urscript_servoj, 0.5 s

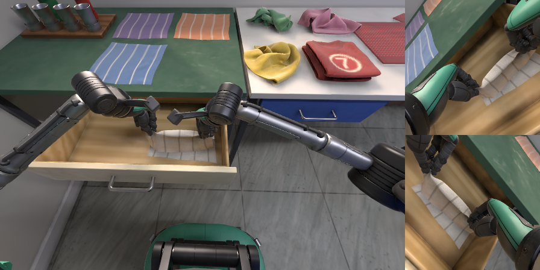R joints 64 28 -68 113 37 -85 56, 464 14 709, -22 0 -98, 93 30 -21, 0, tips 14 48 121, 21 54 125, 4 53 125, -13 49 122, -27 51 109. L joints 37 50 -31 126 43 -86 38, 471 185 730, -21 0 -98, -96 16 21, 0, tips 16 -37 126, 23 -51 126, 4 -51 127, -12 -47 122, -28 -49 109. Torso joints 134. Base. Camera 198 3 1151, 52 3 -85, 4 -100 -1
servoj([1.1228, 0.4971, -1.1876, 1.9727, 0.6524, -1.4857, 0.9750]) # right
rq_move(255) # right
set_thumb([0.014, 0.048, 0.121]) # right
set_index([0.021, 0.054, 0.125]) # right
set_middle([0.004, 0.053, 0.125]) # right
set_ring([-0.013, 0.049, 0.122]) # right
set_little([-0.027, 0.051, 0.109]) # right
servoj([0.6415, 0.8807, -0.5335, 2.1910, 0.7471, -1.5058, 0.6584]) # left
rq_move(255) # left
set_thumb([0.016, -0.037, 0.126]) # left
set_index([0.023, -0.051, 0.126]) # left
set_middle([0.004, -0.051, 0.127]) # left
set_ring([-0.012, -0.047, 0.122]) # left
set_little([-0.028, -0.049, 0.109]) # left
set_torso([0.134])
set_base([0.000, 0.000, 0.0000])

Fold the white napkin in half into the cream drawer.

servoj([1.1482, 0.4941, -1.1865, 1.9643, 0.7093, -1.5043, 0.9770]) # right
set_thumb([0.017, 0.060, 0.115]) # right
set_index([0.020, 0.042, 0.120]) # right
set_middle([0.004, 0.048, 0.122]) # right
servoj([0.6631, 0.8619, -0.5227, 2.1748, 0.7819, -1.5579, 0.6930]) # left
set_thumb([0.018, -0.065, 0.114]) # left
set_index([0.019, -0.035, 0.119]) # left
set_middle([0.005, -0.043, 0.122]) # left
